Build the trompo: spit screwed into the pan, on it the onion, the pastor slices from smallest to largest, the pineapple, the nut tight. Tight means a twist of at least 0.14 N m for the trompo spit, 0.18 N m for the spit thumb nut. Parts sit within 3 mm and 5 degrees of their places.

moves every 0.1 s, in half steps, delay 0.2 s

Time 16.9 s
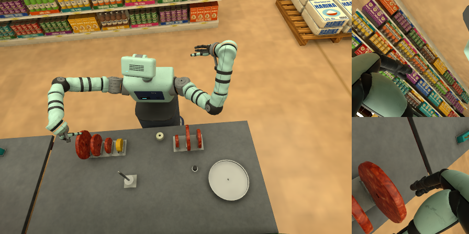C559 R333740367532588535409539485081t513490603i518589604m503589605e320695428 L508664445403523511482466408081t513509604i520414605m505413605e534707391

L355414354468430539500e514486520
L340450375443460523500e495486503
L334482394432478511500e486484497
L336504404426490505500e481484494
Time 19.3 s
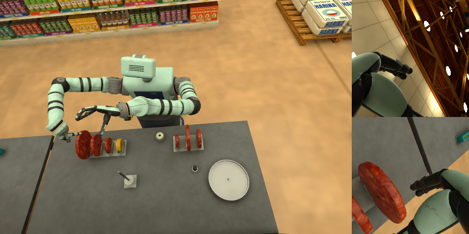C559 R333740367532588535409539485081t513490603i518589604m503589605e320695428 L408647331449509414570562465081t513509604i520414605m505413605e504695385

L468564503537490469500e450494501
L479556505529488468500e455492505
L487552506523486470500e460494506
L491544508518486473500e463494506
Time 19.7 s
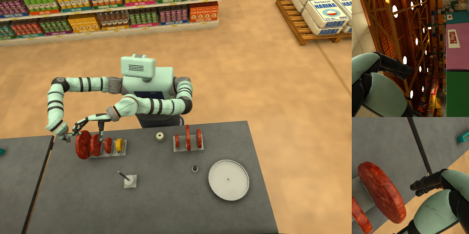C559 R332740367532588535409539485081t513490603i518589604m503589605e320695428 L399664330460547422583554490081t513509604i520414605m505413605e494694385

L496536508515488475500e466496507
L498528508511490478500e470498506
L501522509509490482500e475498505
L503516508507492485500e479498505
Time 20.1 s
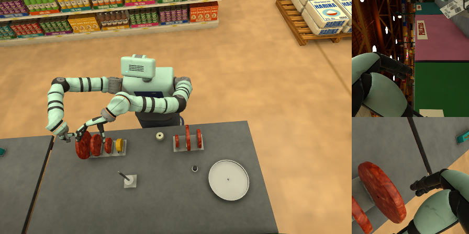C559 R333740367532588535409539485081t513490603i518589604m503589605e320695428 L397675331479564426593537505081t513509604i520414605m505413605e487692387

L503514508505494489500e482500503
L505508507504496492500e487502502
hold
hold
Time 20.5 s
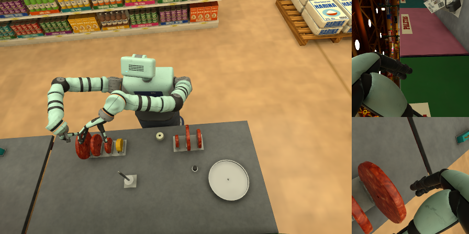C559 R333740367532588535409539485081t513490603i518589604m503589605e320695428 L397679332490569428596526512081t513509604i520414605m505413605e483692388

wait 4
L505496504
hold
hold
L502500503
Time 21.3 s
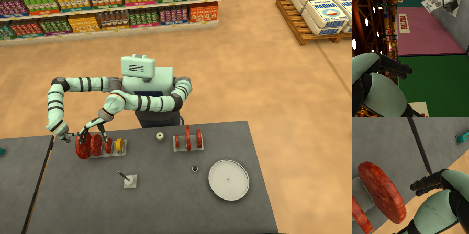C559 R333740367532588535409539485081t513490603i518589604m503589605e320695428 L398679332491570429596525512081t513509604i520414605m505413605e482691388

L504514502502498499500
L504534499505498497500
L508564497509498496500
L508592494511496495500
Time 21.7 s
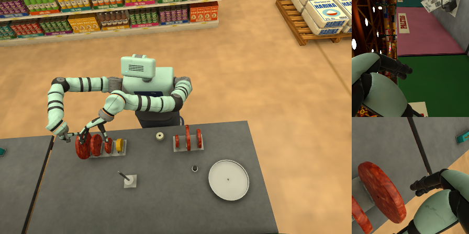C559 R333740367532588535409539485081t513490603i518589604m503589605e320695428 L398681332491570429596525513081t513509604i520414605m505413605e483692387

L508606494513496494500
L508612494515498494500
L508614497515498494500
L508614497514498493500e511544480
